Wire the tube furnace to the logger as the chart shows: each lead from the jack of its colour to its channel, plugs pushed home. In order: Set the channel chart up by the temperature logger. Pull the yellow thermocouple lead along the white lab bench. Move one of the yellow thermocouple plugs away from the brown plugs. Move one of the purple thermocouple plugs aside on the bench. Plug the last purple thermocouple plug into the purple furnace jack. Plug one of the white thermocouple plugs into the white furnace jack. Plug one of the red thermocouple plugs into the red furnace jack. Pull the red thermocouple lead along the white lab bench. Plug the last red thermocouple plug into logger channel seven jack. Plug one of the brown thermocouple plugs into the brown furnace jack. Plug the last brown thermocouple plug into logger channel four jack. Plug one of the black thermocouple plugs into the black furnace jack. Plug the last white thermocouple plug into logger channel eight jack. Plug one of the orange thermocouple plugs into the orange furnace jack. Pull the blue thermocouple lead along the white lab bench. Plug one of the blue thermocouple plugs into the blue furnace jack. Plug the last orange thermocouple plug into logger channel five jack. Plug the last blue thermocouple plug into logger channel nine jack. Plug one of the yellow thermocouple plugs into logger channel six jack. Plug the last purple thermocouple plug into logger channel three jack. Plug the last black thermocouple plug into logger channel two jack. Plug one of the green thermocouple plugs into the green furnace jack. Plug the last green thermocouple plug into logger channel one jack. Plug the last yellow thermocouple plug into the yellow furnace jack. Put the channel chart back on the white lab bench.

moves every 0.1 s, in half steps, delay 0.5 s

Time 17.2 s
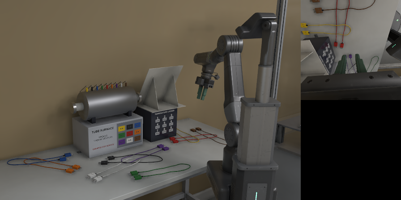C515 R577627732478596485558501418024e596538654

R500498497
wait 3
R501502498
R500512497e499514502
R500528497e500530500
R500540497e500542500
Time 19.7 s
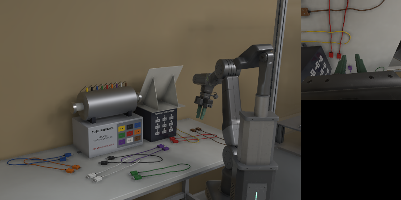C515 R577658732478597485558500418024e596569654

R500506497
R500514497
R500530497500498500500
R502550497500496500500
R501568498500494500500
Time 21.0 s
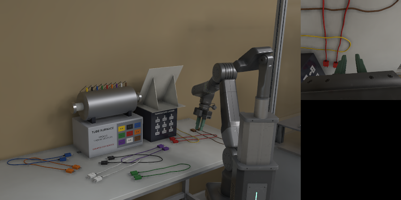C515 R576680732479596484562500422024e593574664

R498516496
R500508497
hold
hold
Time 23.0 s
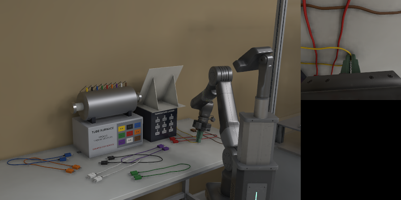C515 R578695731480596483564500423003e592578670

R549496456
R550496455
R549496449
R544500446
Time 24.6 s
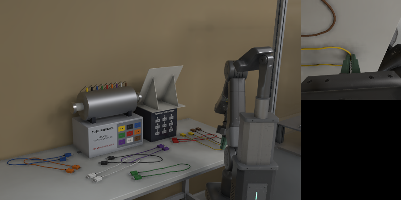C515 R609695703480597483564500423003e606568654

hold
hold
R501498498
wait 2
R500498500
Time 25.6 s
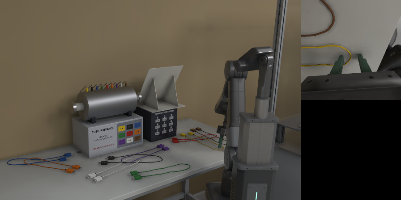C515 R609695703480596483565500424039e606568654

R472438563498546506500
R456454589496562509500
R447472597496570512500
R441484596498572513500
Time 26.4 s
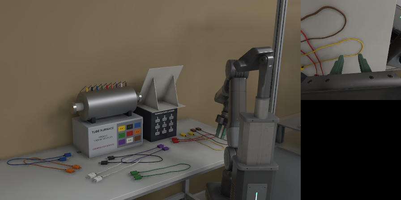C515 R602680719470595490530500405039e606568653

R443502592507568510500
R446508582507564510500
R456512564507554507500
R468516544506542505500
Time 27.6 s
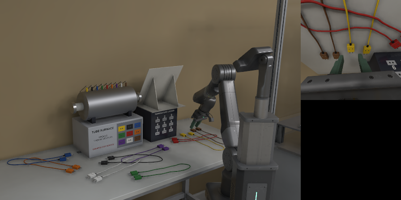C515 R573683764469587539422500438039e594575666

R498514499
R496528502
R494540505500502500500
R494542505
R494534505
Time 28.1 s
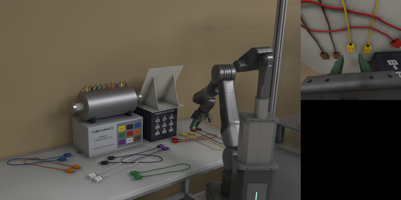C515 R573683764469587539422500438039e594575667

R496522502
R497514500
R501506498
hold
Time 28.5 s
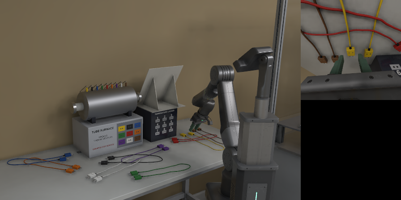C515 R572690765469587539421500438039e592578671

R501498498
R500498497500500500461
hold
hold
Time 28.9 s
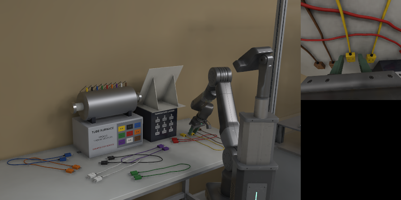C515 R571695765470587539421500439039e591580674

hold
hold
hold
hold
hold
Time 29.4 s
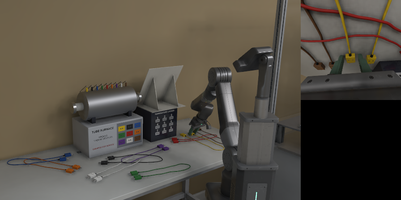C515 R571695765470587539421500439025e591580674

R504486495
R509468491500502500500
R527446483500506500500
R549436476500512500500
R584440469500522500500
R610454463500530500500
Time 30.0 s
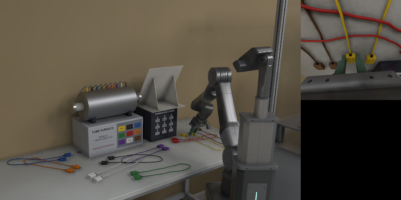C515 R571694765470587539421500439024e591580673

R631474466500536500500
R636490472500538500500
R632502477500538500500
R628508479501538498500
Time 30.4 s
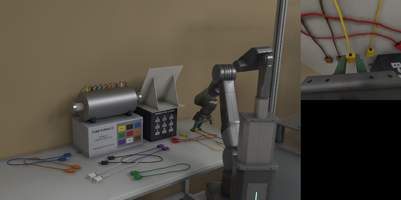C515 R581682761473587542416500446024e597573663

R621524483500536497500
R607542491500534497500
R568558502501524498500
R525562513501512498500
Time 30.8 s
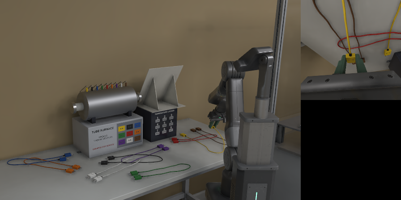C515 R609679755484586548405499470024e605569656

R502550514
R499532509
R499512504
hold
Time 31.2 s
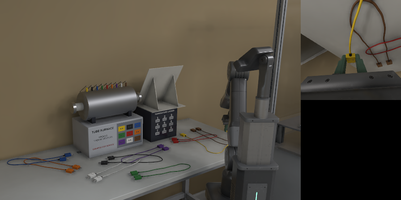C515 R630687753496586550400500492024e611571660

R498498499
hold
R500498497500500500515
hold
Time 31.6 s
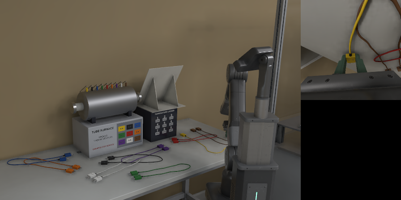C515 R630695755498586550400501494024e611575667

hold
hold
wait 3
R501486496500502500500
R500470493500504500500
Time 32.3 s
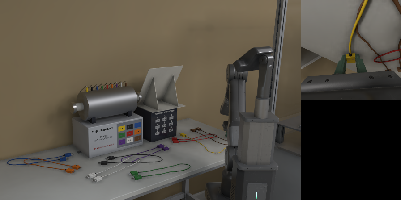C515 R630694755498587550400501494037e611575667

R491446481500506500500
R475434470500510500500
R448440455500516500500
R423460449500522500500
R412478451500522500500
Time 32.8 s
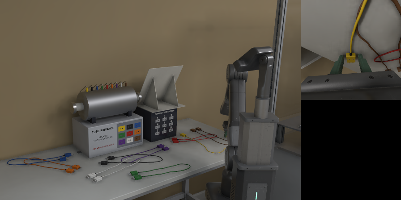C515 R631693755498587550400501495039e611573665

R410488455502522501500
R407492455502524501500
R399494452500526500500
R393496447499526502500
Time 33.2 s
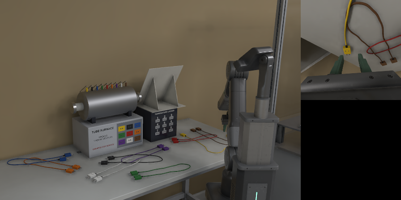C515 R623681748503587550400501504039e605567650

R389496445500526503500
R388496447500526503500
R387500448499526502500
R386502450499528502500
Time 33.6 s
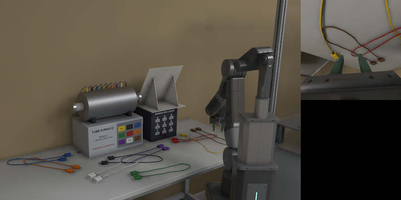C515 R603678738512586549402501521039e599565642

R383502450499528502500
R383502450499528502500
R385502451499528502500
R387500448499528502500
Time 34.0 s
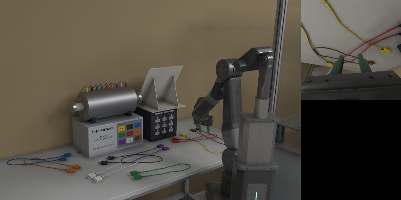C515 R580677727520586546408501539039e591565638

R390496448499526502500
R394500448499526502500
R401506453497526500500
R421514463497524500500
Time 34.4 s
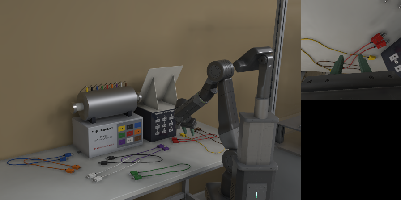C515 R555678716529586542418500557039e578567638

R443520473499522502500
R469520485499518502500
R483516493499510502500
R497508498499504502500
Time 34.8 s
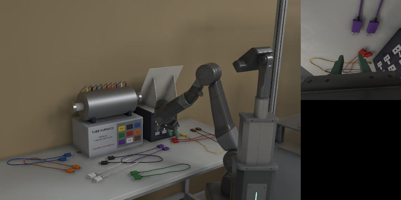C515 R532677705537586536430500572039e564572637

hold
hold
hold
hold
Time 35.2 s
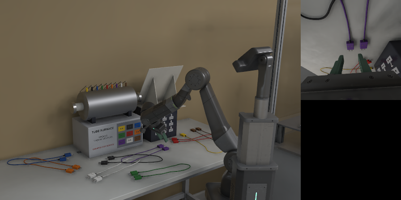C515 R521681701541586529442500581039e556577639

hold
hold
R502498501
hold
hold
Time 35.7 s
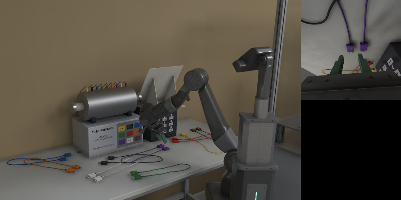C515 R520682700541587529442500582039e556577639

R503500500
hold
R503502500
R503506500
R507514500
R509524501
R510534503
R510540503
R510536503
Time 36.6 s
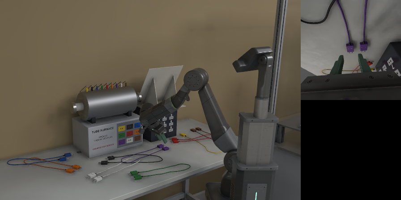C515 R521682701541587529442500582039e555577639

R509530501
R506522502
R504512501
R503506500
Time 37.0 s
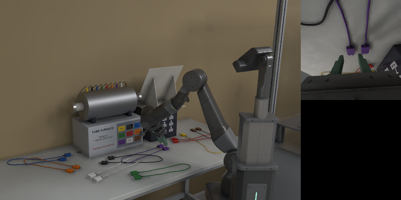C515 R522688701541587529442500582039e553579641

hold
hold
R500498500500500500461
hold
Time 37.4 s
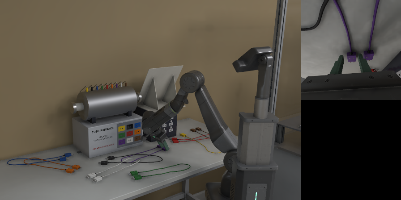C515 R524694702541587529442500582039e551581643

hold
hold
hold
hold
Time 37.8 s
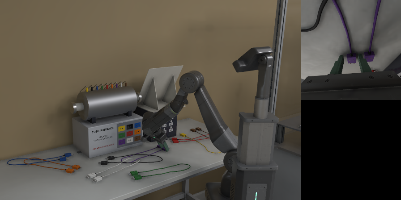C515 R524695702541587529442500582039e551581643

hold
hold
R500488497
R498474496500502500500
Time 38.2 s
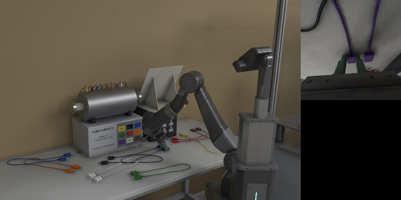C515 R523695702541587529442500582024e551581643

R501450488500506500500
R510434475500514500500
R542436456502526501500
R576448439500538500500
R601470432500542500500
R610490433500544497500
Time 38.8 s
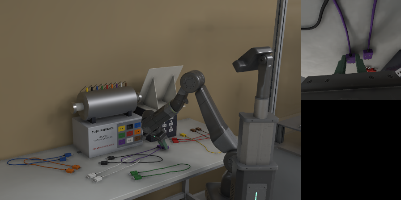C515 R523690701542587528444500583024e553579641

R611504435500544497500
R607514437498544499500
R595532447500538500500
R577550462500532500500
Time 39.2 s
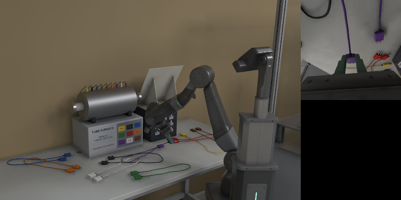C515 R537679689546587518465499594024e566571634

R551556477500520500500
R530554492500508500500
R517540497500502500500
R511524498500502500500
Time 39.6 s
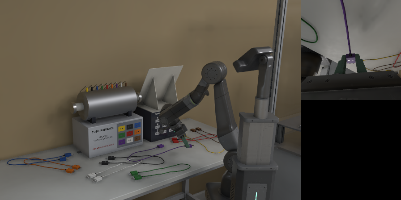C515 R559682677550587503495499600024e576566631

R507510497
hold
hold
hold
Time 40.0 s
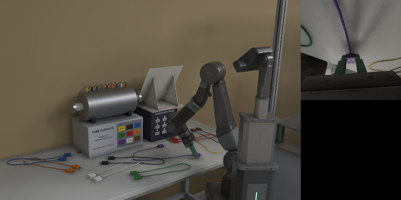C515 R566693674550586498504500600024e573568635

R502500501500500500515
hold
hold
hold
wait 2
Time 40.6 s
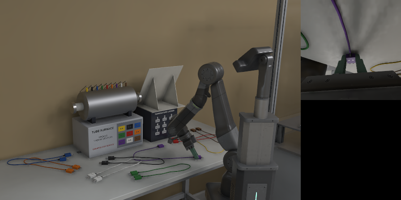C515 R567695673550586498505500600024e572569635

R501498498
R498488499
R493476500500498500500
R479458505500494500500
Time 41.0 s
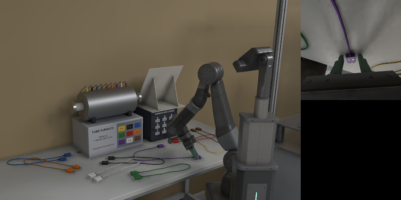C515 R567695674551586498505500600039e572569635

R463442513500488500500
R437440533500478500500
R414452551500470500500
R400468564500464500500
R396482568500462500500
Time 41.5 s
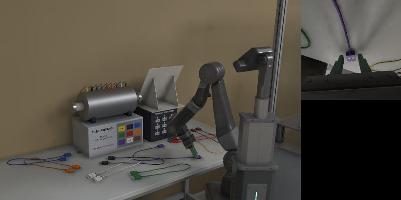C515 R565691674551586498504500600039e574568633

R399490572500460500500
R402496575500458500500
R405498574500460500500
R409502572499462502500
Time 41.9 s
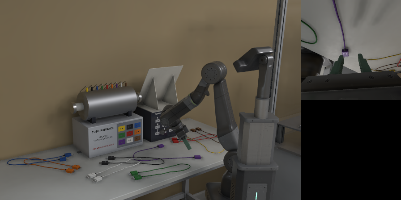C515 R550680682550586507486499599039e571569633

R428510559499468502500
R453518545502474501500
R475520528502480501500
R488518516502488501500
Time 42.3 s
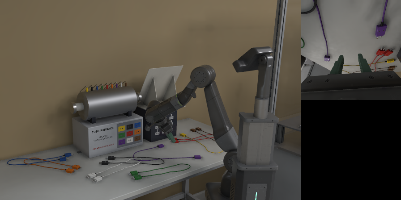C515 R528678697546586521458500591039e558575639

hold
R500504500
R501500498
hold
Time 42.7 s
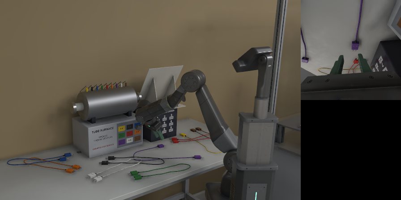C515 R514681709540586530440501580039e551581643

hold
R504502501499502502500
R507506500499508502500
R510516503500516500500
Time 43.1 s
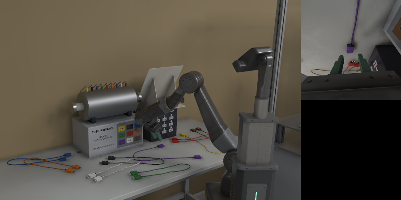C515 R513683710539586532437500577039e550581644

R511526505500522500500
R513534507500522500500
R514538505500518500500
R512532504500510500500
R509524501500504500500
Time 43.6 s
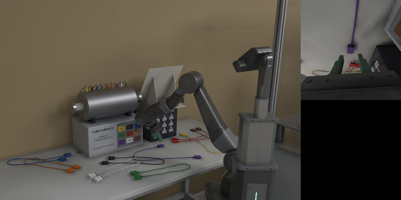C515 R514684710540587529442500581039e550582645

R507514500
R506508499
hold
R501500498
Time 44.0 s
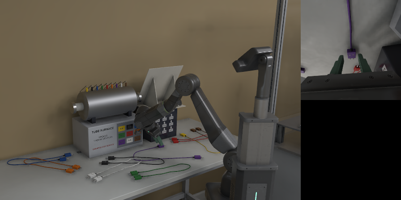C515 R517692712544587524452500588039e546586649

R501500498500500500461
hold
hold
hold
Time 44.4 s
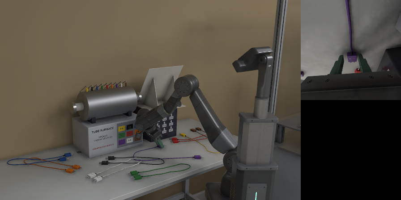C515 R518694712544587523453500588039e546587650

hold
hold
R500486497
R496472495499496502500
R484454491499486502500
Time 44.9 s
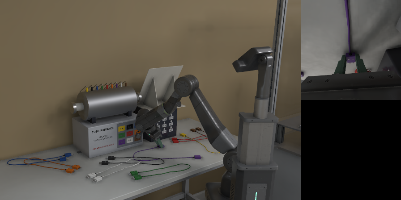C515 R517695712544587523453500588024e545587650

R472442485502474501500
R454442472503456500500
R439452461500440500500
R432468454500432500500
R431482453502430501500
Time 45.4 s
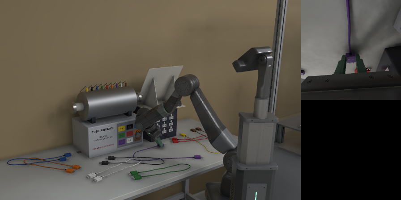C515 R517691711543587524451501587024e547585648

R434490455502430501500
R436494459499430502500
R438496460499430502500
R435498460499430502500
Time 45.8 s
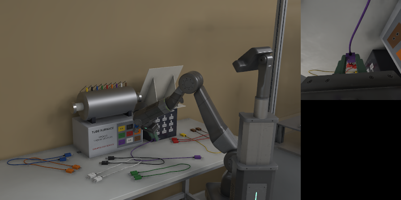C515 R505680705532587538423500564024e551579638

R433500459499430502500
R435506463499432502500
R441512472499436502500
R447516484499442502500
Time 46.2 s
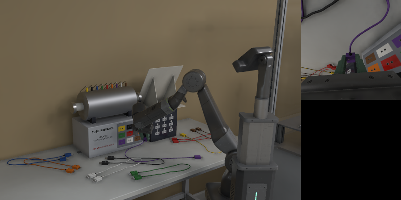C515 R491678696509587549402500518024e554576631

R457518506500458500500
R466518523502476501500
R477512525500488500500
R486504519
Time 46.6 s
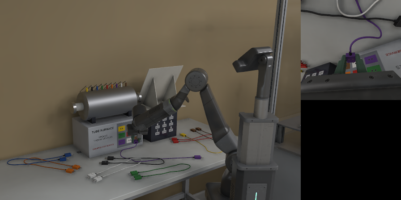C515 R477679687483587547405499467024e554576628

R495500511
hold
hold
hold
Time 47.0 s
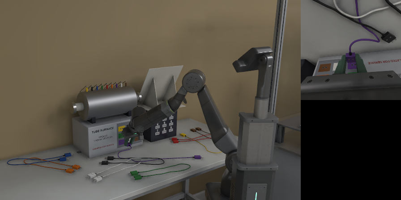C515 R468683689471587541418499443024e550579631

R500498500
R499498502500500503500
R498500503
R496500505
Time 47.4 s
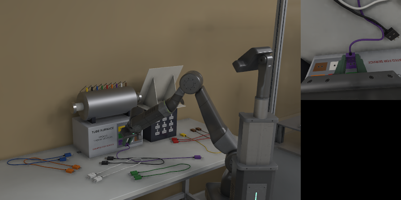C515 R466684691471587540418499443024e549579632

R494498505
R494498505
R495498506
R495498506
R495498506
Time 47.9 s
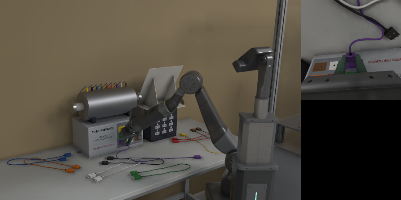C515 R466684692470586541418499443024e549580633

R494498508
R493498510
R492498511
R492498511
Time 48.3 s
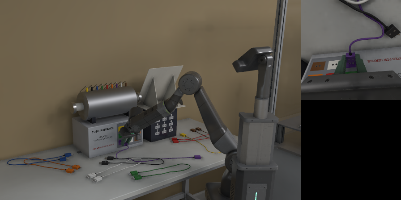C515 R464684693470586541418499443024e548580633

R492496514
R492496514
hold
hold
